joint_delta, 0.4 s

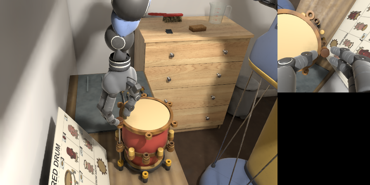R joints 106 7 -108 84 -76 17 140, 815 107 286, 1 0 -100, 89 45 1, 31, tips 0 -27 176, 15 26 178, -15 26 179. Torso joints 738. Base. Camera 889 672 782, -19 -79 -58, -98 21 3

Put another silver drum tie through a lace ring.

R595536442616573560329501i500501500m500500500 B500500500
